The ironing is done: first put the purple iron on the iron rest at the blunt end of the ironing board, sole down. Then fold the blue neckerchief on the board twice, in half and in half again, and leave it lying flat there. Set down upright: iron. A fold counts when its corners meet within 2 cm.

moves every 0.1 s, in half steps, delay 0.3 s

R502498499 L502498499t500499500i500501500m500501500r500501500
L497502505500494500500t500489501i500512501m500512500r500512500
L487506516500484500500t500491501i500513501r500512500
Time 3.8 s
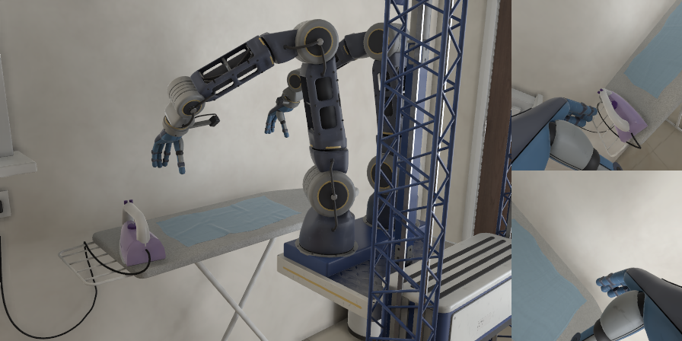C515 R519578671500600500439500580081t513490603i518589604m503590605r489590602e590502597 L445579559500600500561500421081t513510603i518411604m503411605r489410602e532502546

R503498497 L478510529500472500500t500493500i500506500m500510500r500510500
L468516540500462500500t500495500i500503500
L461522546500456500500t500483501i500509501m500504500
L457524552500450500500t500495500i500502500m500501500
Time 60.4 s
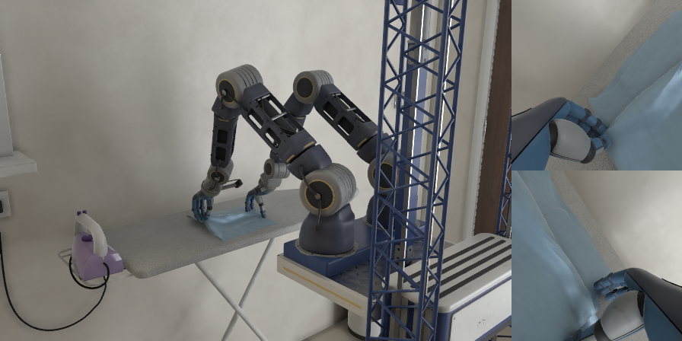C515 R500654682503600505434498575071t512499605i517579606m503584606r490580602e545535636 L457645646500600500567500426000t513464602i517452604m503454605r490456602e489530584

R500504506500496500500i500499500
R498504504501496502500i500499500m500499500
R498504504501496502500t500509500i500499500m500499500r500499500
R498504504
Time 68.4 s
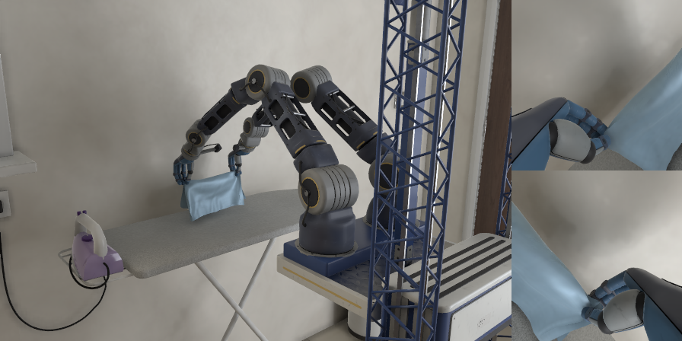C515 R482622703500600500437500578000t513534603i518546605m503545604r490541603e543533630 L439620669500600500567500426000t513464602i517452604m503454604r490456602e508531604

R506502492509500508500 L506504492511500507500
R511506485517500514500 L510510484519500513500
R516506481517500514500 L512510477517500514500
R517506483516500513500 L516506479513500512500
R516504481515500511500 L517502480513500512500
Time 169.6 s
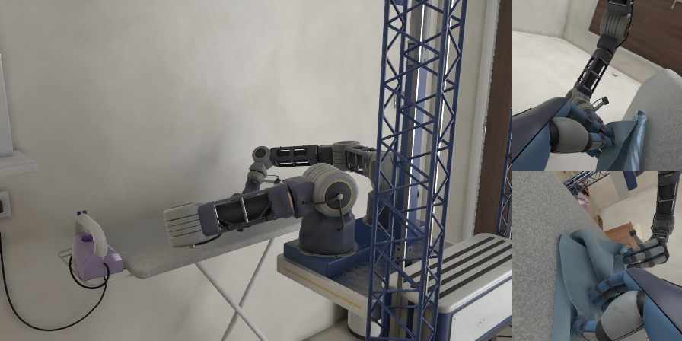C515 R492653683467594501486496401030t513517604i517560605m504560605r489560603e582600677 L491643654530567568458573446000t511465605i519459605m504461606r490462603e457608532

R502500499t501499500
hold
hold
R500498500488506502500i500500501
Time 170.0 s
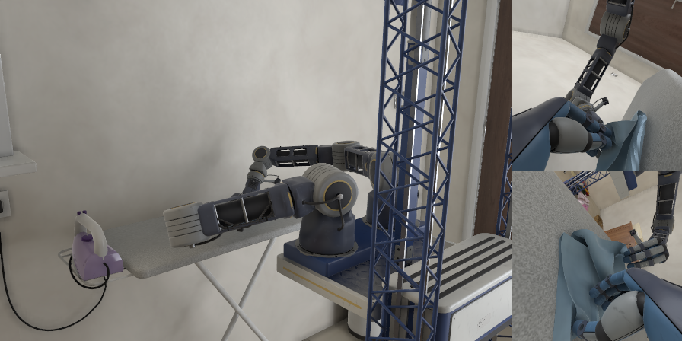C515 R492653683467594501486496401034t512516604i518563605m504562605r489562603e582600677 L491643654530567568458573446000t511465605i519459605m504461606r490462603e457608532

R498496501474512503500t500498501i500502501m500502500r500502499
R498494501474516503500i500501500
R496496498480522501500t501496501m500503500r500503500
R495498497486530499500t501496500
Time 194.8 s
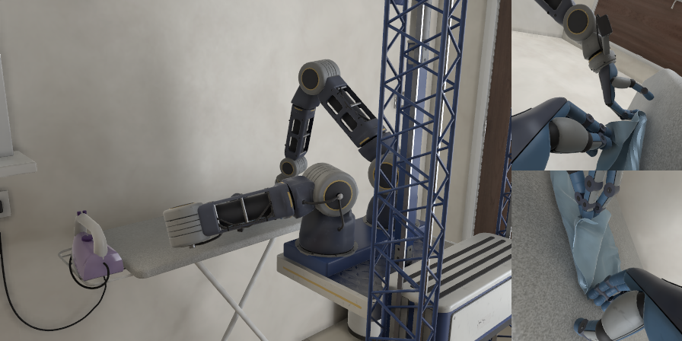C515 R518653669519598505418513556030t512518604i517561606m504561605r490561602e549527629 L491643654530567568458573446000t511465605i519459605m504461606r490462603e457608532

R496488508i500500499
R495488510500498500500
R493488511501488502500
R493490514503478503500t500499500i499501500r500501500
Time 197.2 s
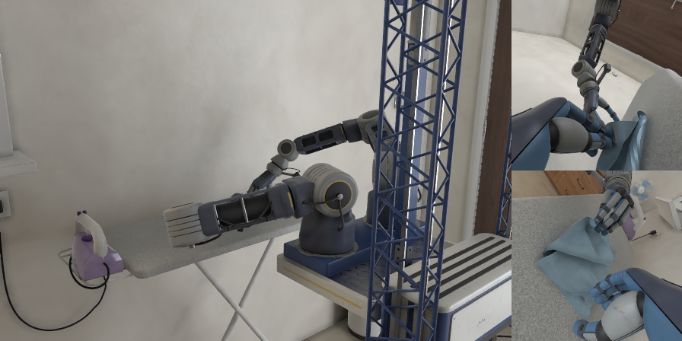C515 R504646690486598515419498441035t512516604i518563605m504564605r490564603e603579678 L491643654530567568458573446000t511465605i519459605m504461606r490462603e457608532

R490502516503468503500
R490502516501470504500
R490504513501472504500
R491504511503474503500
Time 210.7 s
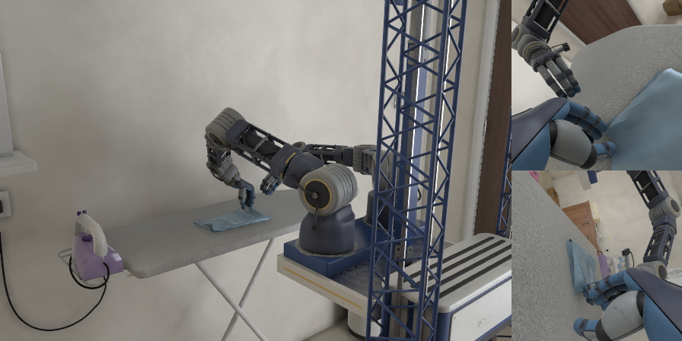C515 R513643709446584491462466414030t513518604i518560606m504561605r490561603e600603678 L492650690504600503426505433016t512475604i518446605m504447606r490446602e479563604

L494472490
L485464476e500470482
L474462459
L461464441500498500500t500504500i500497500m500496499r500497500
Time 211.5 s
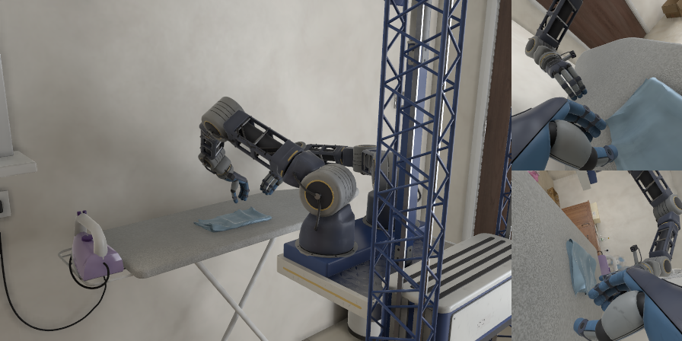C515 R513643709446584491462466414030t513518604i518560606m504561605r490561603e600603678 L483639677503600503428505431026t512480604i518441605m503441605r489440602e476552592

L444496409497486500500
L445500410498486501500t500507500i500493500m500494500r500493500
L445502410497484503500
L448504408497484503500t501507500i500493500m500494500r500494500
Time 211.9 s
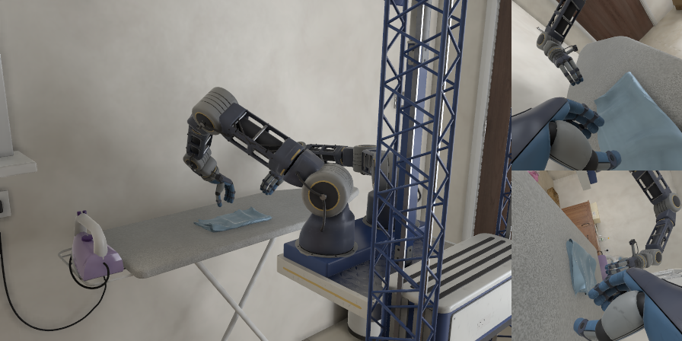C515 R513643709446584491462466414030t513518604i518560606m504561605r490561603e600603678 L471637660503600502436504424039t512486604i518435605m503434605r489434602e473546579

L451510408498486501500m500495500
L454512411498486501500t500506500i500494500m500493500r500494500
L457514416498486501500
L462514424498490501500t500505500i500495500m500495500r500495500
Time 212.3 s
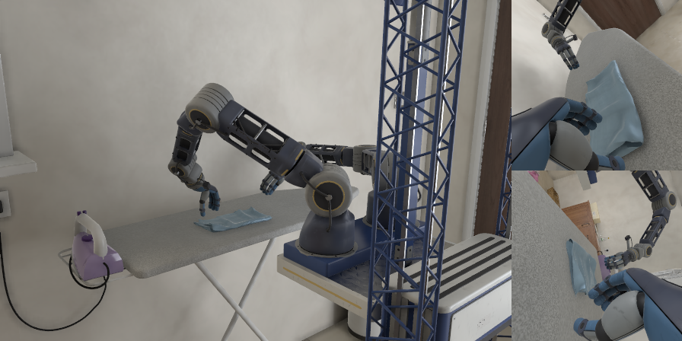C515 R513643709446584491462466414030t513518604i518560606m504561605r490561603e600603678 L458639638501600501446501416055t513494604i518427605m503427605r489426602e470542560

L471516435
L480514449498498501500t500503500i500497500m500497500r500497500
L486510462t500502500
L492504475m500499500
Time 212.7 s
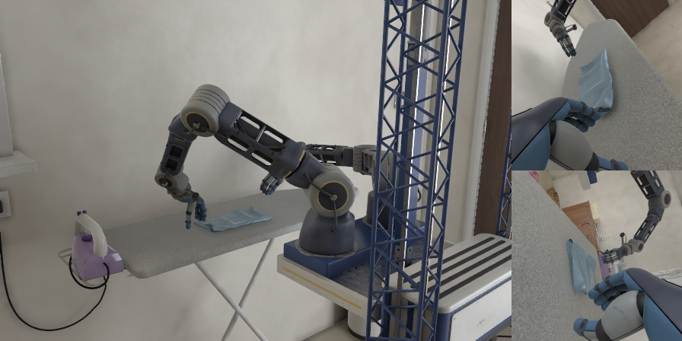C515 R513643709446584491462466414030t513518604i518560606m504561605r490561603e600603678 L450642621500600500452500412067t513500604i518421606m503421605r489421602e468542548

hold
hold
hold
hold
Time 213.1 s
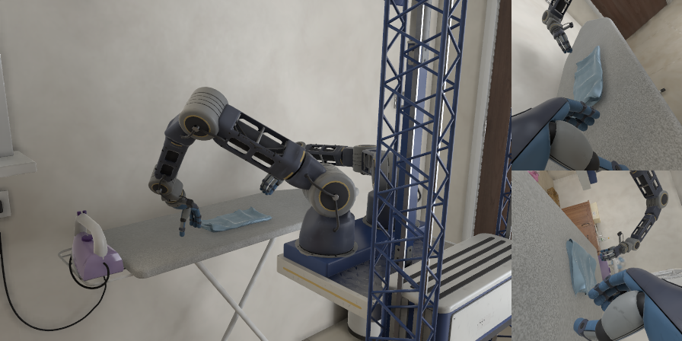C515 R513643709447584491462466414030t513518604i518560606m504561605r490561603e600603678 L447644616500600500453500412070t512502604i518419605m503419605r489419602e468543545

hold
L500498500
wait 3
Lt504498501i500498499
Lt526484500i500489497m500493500r500497500
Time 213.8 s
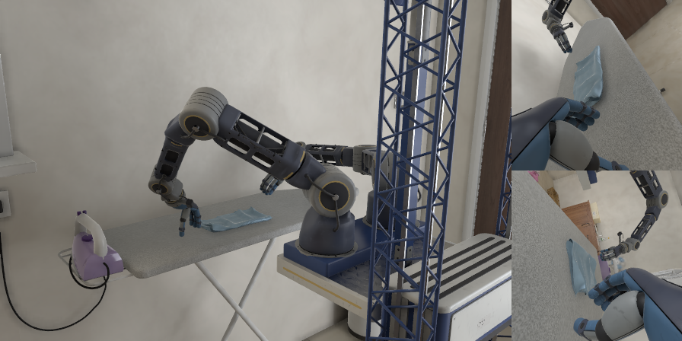C515 R513643709447584491462466414030t513518604i518560606m504561605r490561603e600603678 L447644616500600500453500412070t512502604i518419605m503419605r489419602e468543545

Lt545461490i502473488m500478498r499488498
Lt543440474i504466480m500466492r497471489
Lt516432462m500463482r497467483
L502498499t489446466m500475483r497475484
Lt481470482i501497496r499489491
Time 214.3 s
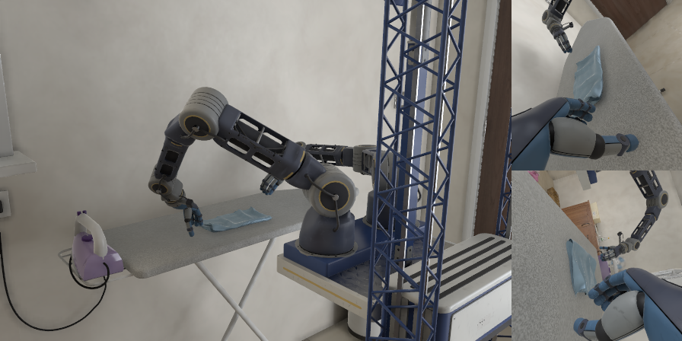C515 R513643709447584491462466414030t513518604i518560606m504561605r490561603e600603678 L447644616500600500453500412059t558467596i520393595m503397603r488405600e468543545

Lt489489494m501495495r499495495
Lt494496499
L504504499503496503500i500496495
L508514501508490506500t498499499
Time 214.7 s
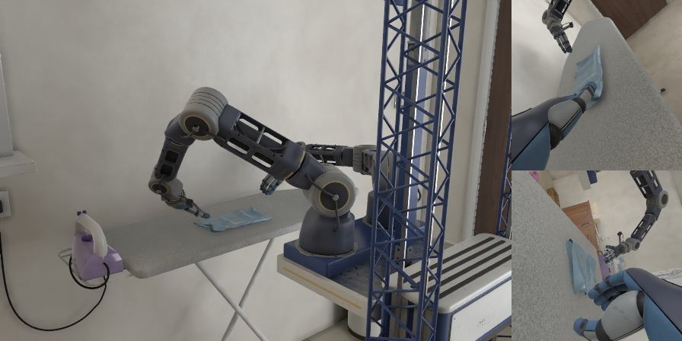C515 R513643709447584491462466414030t513518604i518560606m504561605r490561603e600603678 L447644616500600500453500412025t550415564i522383586m503372586r486380584e468543545

L511524504512486511500t499499499
L512532505514482517500
L515536508517478520500
L516536513518478521500i500501500
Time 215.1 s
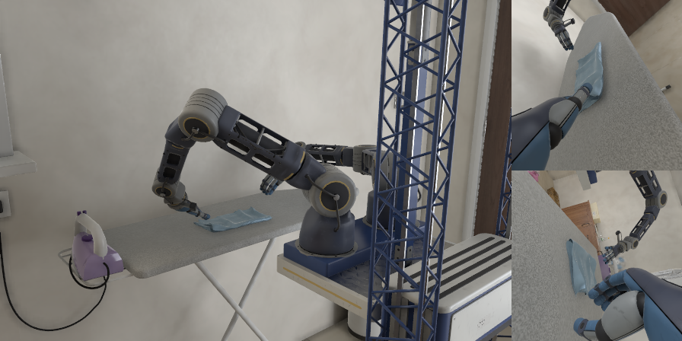C515 R513643709447584491462466414030t513518604i518560606m504561605r490561603e600603678 L448647617495600505459502409024t547413563i522382584m504371585r485379582e467545542

L516530516515482518500
L514524520510486512500i501497496
L510516521505492506500
L508510522503498503500
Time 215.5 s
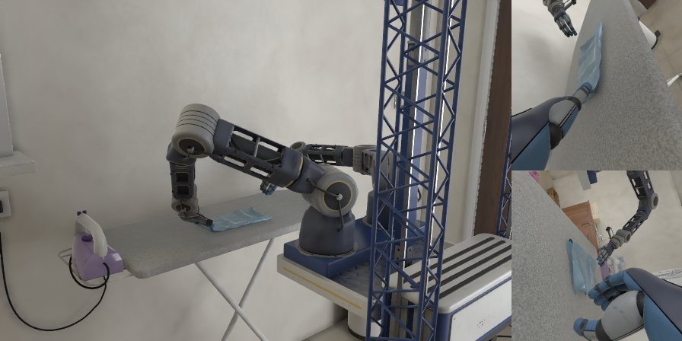C515 R513643709447584491462466414030t513518604i518560606m504561605r490561603e600603678 L451655620479597514473508404023t547413562i522384587m504371585r485379582e463555532

L507506520
L505504519
L506502516i500501500
L505502512i500498497
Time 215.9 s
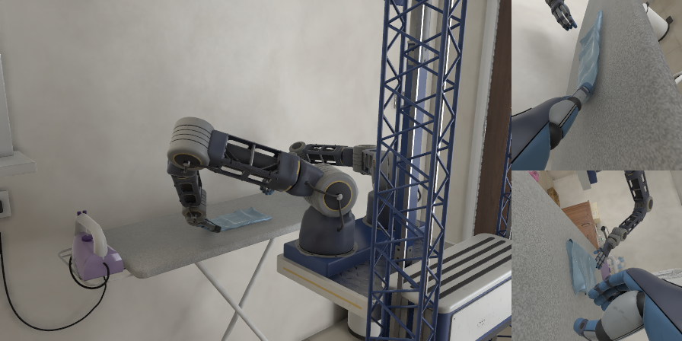C515 R513643709447584491462466414030t513518604i518560606m504561605r490561603e600603678 L452658625475596516476510403024t547413562i522382584m504371585r485379582e461560534

L504504507
L503504503
L503504500
L502502499
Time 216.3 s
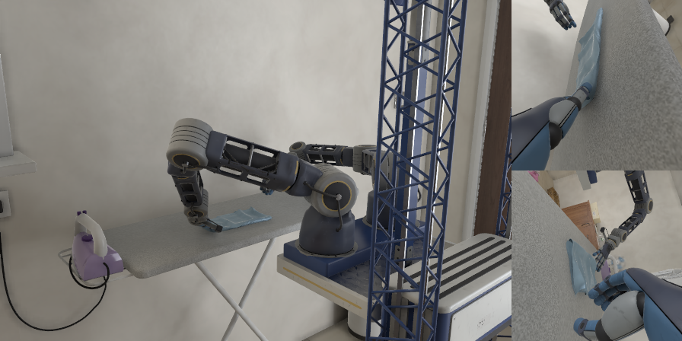C515 R513643709447584491462466414030t513518604i518560606m504561605r490561603e600603678 L453659628475596516476510404023t547413562i522382585m504371585r485379582e460561537

hold
L500500497
Li500501500
Li500498497
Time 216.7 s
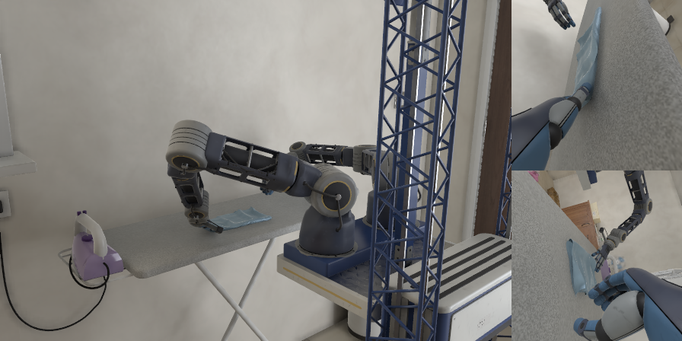C515 R513643709447584491462466414030t513518604i518560606m504561605r490561603e600603678 L453660628475596516476510404024t547413562i522382585m504371585r485379582e460561537

L502498499i500500499
Li501496495
L502500499i501496494
L502502499i501496494
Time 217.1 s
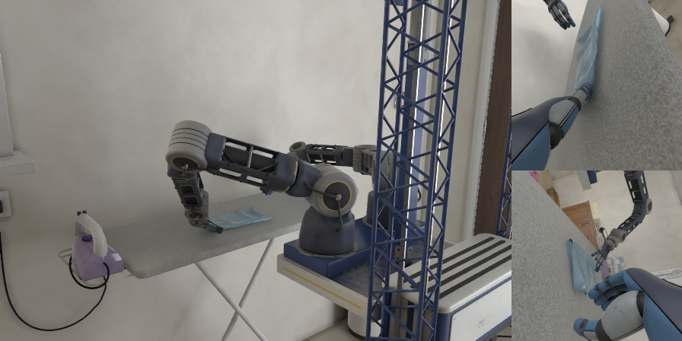C515 R513643709447584491462466414030t513518604i518560606m504561605r490561603e600603678 L453660628475596516476510404024t547413562i522382585m504371585r485379582e459562537

Li500500499
L502500499
L502500499
hold
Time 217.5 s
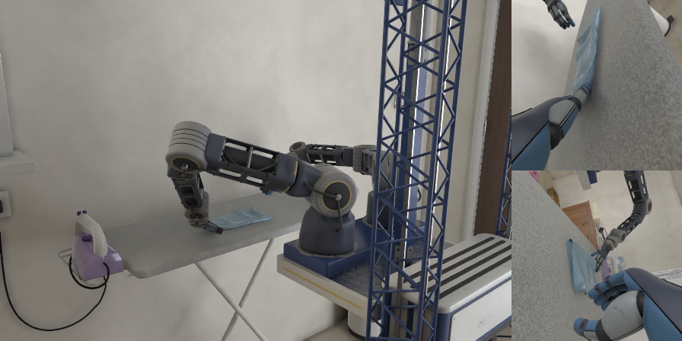C515 R513643709447584491462466414030t513518604i518560606m504561605r490561603e600603678 L453661628475596516476510403025t547413562i522380583m504371585r485379582e459562537

Li501500499
Li501500498
Li501500497
L499500498i501499497
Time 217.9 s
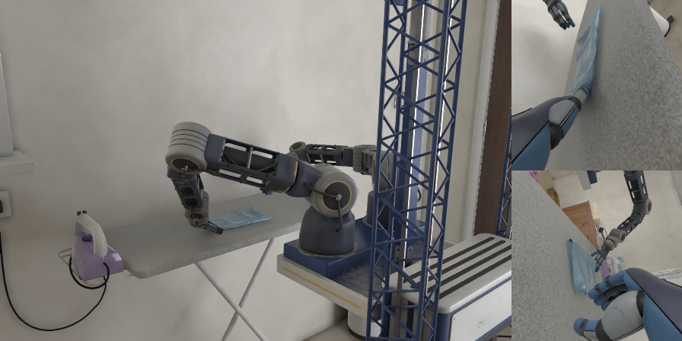C515 R513643709447584491462466414030t513518604i518560606m504561605r490561603e600603678 L454661628476596517476511404024t547413562i522381583m504371585r485379582e459562537

L497502497i501498494
L498500494i501499496
L498498494i500499500
L496498495i500500503
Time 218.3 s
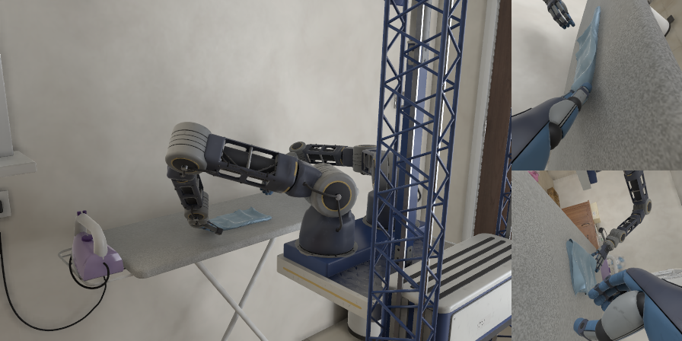C515 R513643709447584491462466414030t513518604i518560606m504561605r490561603e600603678 L453661628475596516476510404025t547413562i523380580m504371585r485379582e459563537

L495498494i500499500
Li499501502
Lm499501501
hold
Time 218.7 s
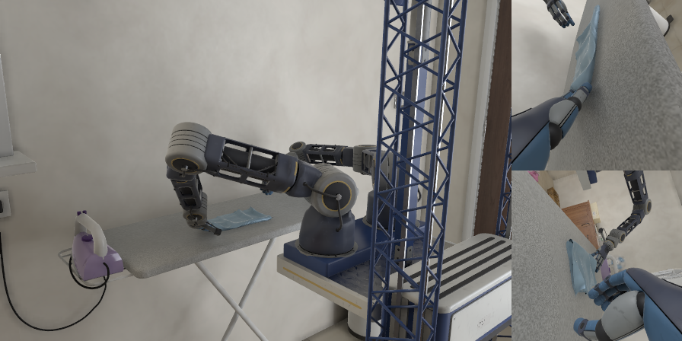C515 R513643709447584491462466414030t513518604i518560606m504561605r490561603e600603678 L452661627475596516476510404026t547413562i523378580m504370585r485379582e459562536

Li500501501
Lm500501500
R502498496502502499500
R502496487502506496500 Li500501501m501500500
R508496478502512490500 Lm500499500
R510496468506520485500
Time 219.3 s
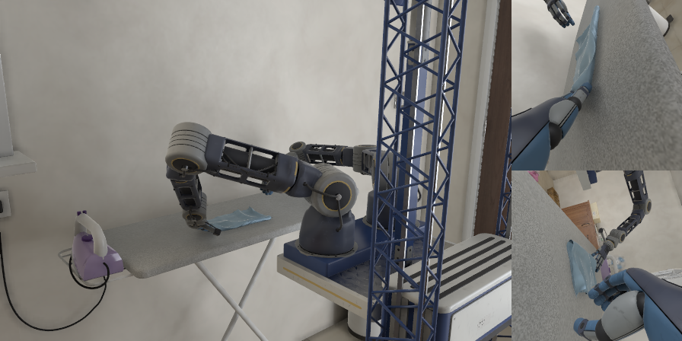C515 R513643709447584491462466414030t513518604i518560606m504561605r490561603e601603678 L452661627475596516476510404025t547413562i522379581m503372586r485379582e459562536

R511498460506524482500e563470494
R511498454507526481500e559464492 Lm500500499
R508498451509528479500 Lm500499498
R507500450508530478500 Li501501501m500500499
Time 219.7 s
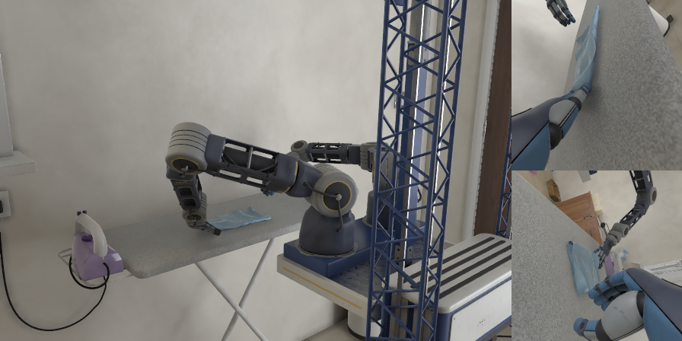C515 R514643705452588498452472417030t513518604i518560606m504561605r490561603e609600678 L452661627475596516476510404025t547413562i522379581m504370585r485379582e459562536

R507502450508530478500 Lm500501501
R507502450509530479500 Lm500501501
R506504451508530478500 Li500501502
R501508452508528478500
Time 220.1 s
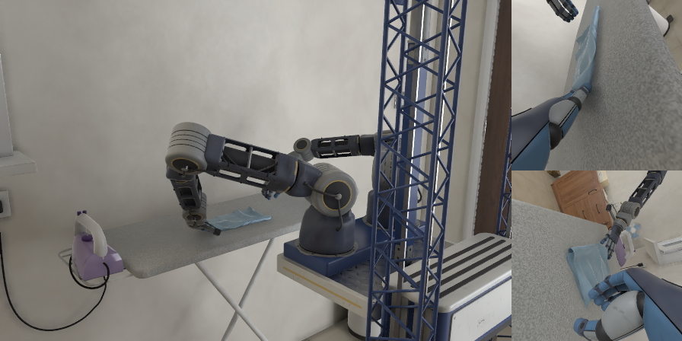C515 R517643694470595513429488431030t513518604i518560606m504561605r490561603e620583676 L452661627475596516476510404025t547413562i522379581m504371585r485379582e459562536

R497512453507526481500
R495514457504520486500
R494516465502512493500
R495516475
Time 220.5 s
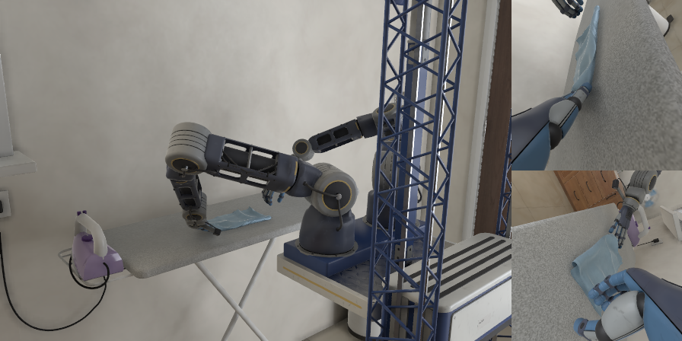C515 R518645684490597524415505448030t513518604i518560606m504561605r490561603e612559672 L452661627475596516476510404025t547413562i522379581m504371585r485379582e459562536

R496514485
R499514493
R500514497
R500512500502500499500
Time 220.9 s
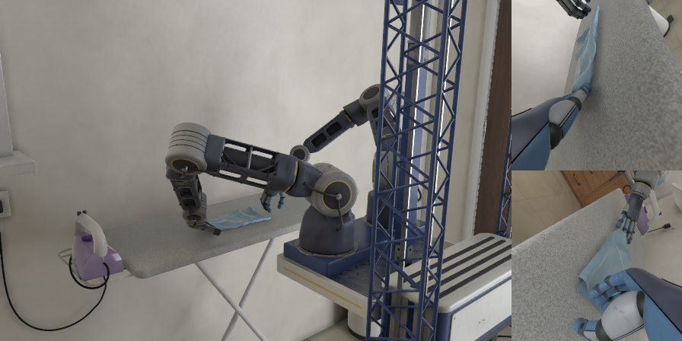C515 R517649678497597526411509454030t513518604i518560606m504561605r490561603e604552670 L452661627476596516476510404025t547413562i522379582m504371585r485379582e459563536

R502510499
R502506499500500500500 Li501501501
hold
hold
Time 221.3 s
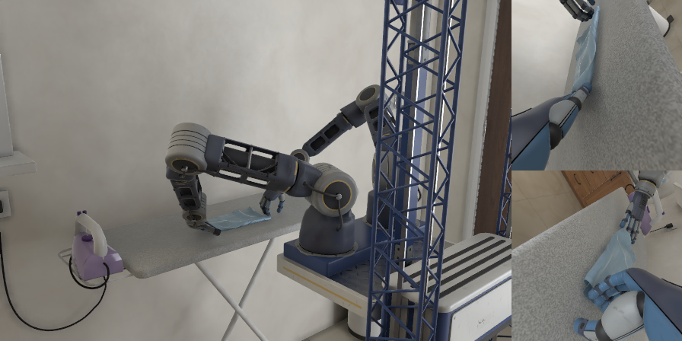C515 R516652677498596526412510454030t513518604i518560606m504561605r490561603e601553670 L452661627476596516476510404025t547413562i522379582m504371585r485379582e459563536

R503502497i500501500 L499500498i500501500
R503502495
R504502492 L497500497
R504502489i501502500
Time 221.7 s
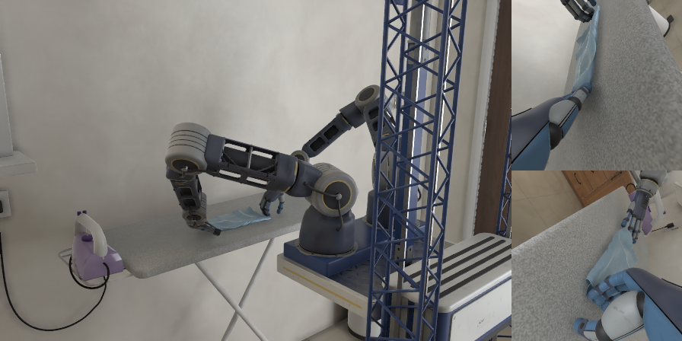C515 R516653677497597526411510454030t513518604i517560605m504561605r490561603e602553670 L452661627476596516476510404025t547413562i523379581m504371585r485379582e459563536

R504502489 L497498497i500501502
R504500489 L495498497
R504500489
R504502489i501503501 L497498497
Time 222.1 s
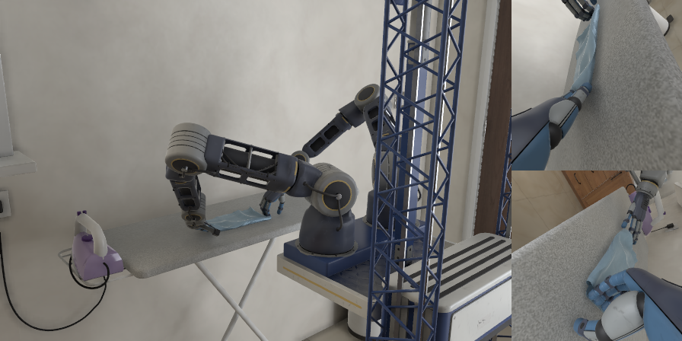C515 R517653676497597526411510455030t513518604i517559605m504561605r490561603e601552670 L451661627476596516476510404025t547413562i523379580m504371585r485379582e459563536

Li499502502
R505500493i502503501 L499500498
Li499502502
hold
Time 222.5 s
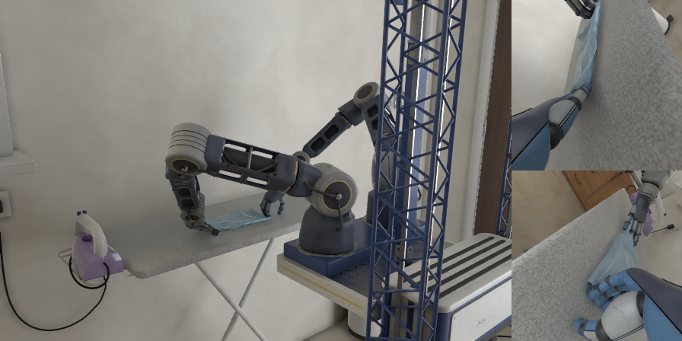C515 R517653674497596526411510455030t513518604i517560605m504561605r490561603e600550669 L450661626476596516476510404025t547413562i523379581m504371585r485379582e459563535

Ri501503501
Li499502503
hold
R503500497 Li499503503
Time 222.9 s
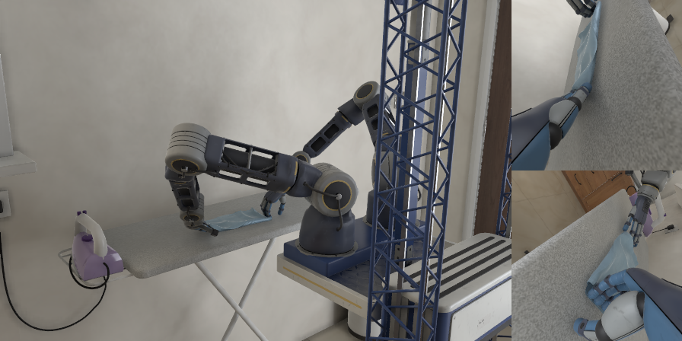C515 R517653674497596526411510455030t513518604i518560605m504561605r490561603e600550669 L450661626476596517476510404025t547413562i523379581m504371585r485379582e459563535

R503496497t500504500i500497500m500495500r500495500
R502492499i500495500
R503486500t500504500
R501480502t501513497i499491498m500497499r500494500 L500498497
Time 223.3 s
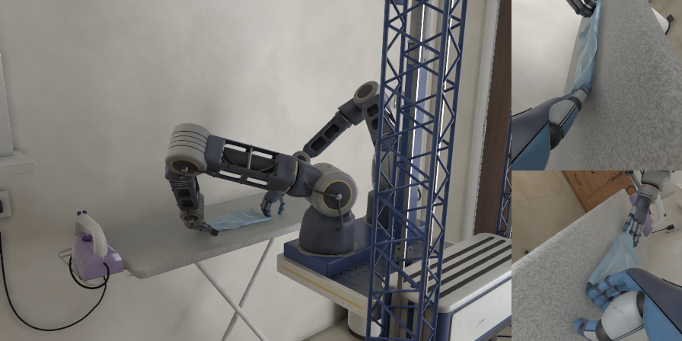C515 R517653674497597526411510455030t513518604i518561606m504561605r490561603e600550669 L450661626476596517476511404025t547413562i522379581m504371585r485379582e459563535

R498478501t500501500i499499499m500499500r500499500
R495476504500494503500i500501500 Li500502503
R495474507501486507500
R491472511500480513500
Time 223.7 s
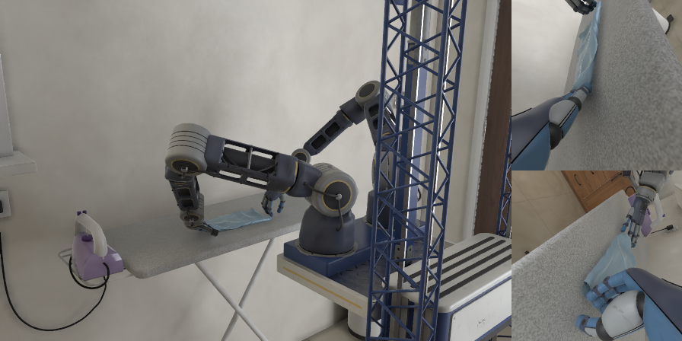C515 R517650674497597526411510455014t513527603i518552605m504555605r490554603e602549668 L450661626476596517476510404025t547413562i522380581m504371585r485379582e459563535

R485472510500474516500
R482474513501472517500
R478474514501470517500
R473476515501468517500
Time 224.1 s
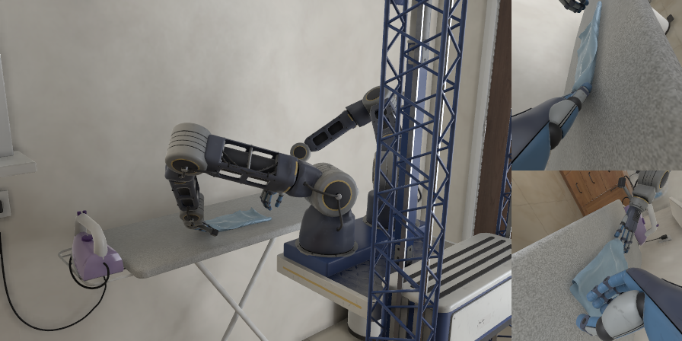C515 R515644676488596525417504444020t513523604i518555605m504556605r490556603e612560672 L450661626476596517476510404025t547413562i522380582m504371585r485379582e459563535

R470480515501468517500
R470484515501470517500
R468486514501470520500 Li501502501
R466488513501468520500
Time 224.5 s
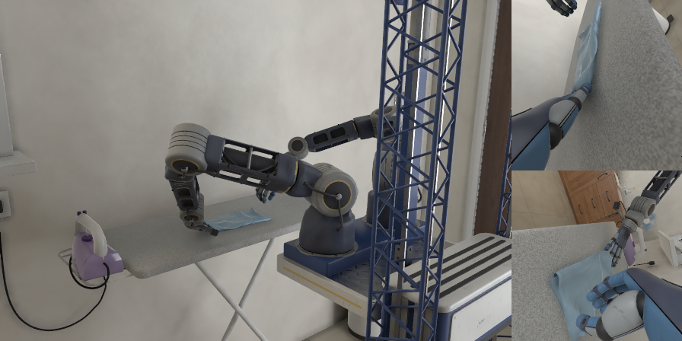C515 R510639679472594522430496428020t513523604i518555605m504556605r490556603e615573675 L450661626476596517476511404025t547413562i522380582m504371585r485379582e459563535

R466490513501468517500
R463492513501470517500e454558505
R463496513501470517500
R464500510501470517500
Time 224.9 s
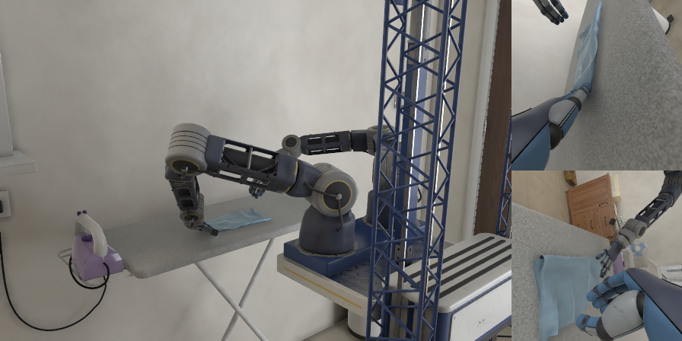C515 R502636682455588514450488414020t513523604i518555605m504556605r490556603e611588678 L450661626476596517476511404024t547413562i522380581m504371585r485379582e459563535

R462500508503468519500
R462502508503468519500 Li500502503
R464506507501470517500
R463510505501470517500 Li500501502
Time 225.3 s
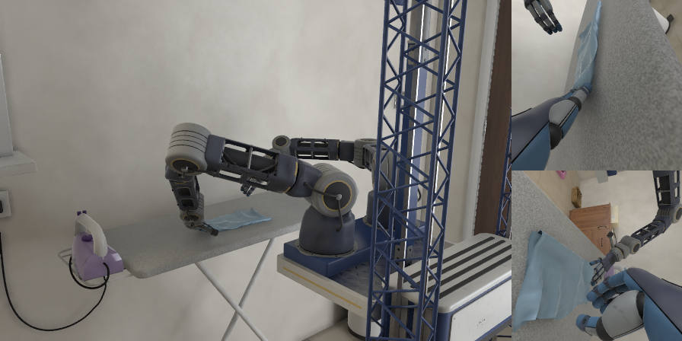C515 R492635685440580500477484404020t513523604i518555605m504556605r490556603e596601679 L450661626476596516476510404024t547413562i522380581m504371585r485379582e459563535

R463512505501470517500
R466516503501470517500
R469516500501472517500
R473518499502476514500 Li501502502
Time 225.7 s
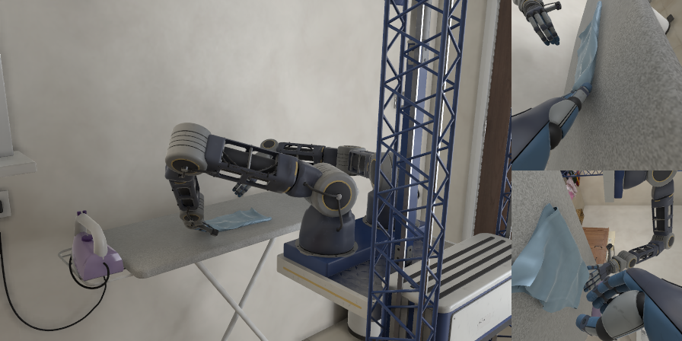C515 R483637686432571486503483401020t513523604i518555605m504556605r490556603e578605676 L450661626476596516476510404025t547413562i522380582m504371585r485379582e459563535

R479520497501482510500
R483518496501490504500
R489516496
R493516498 Li501501501
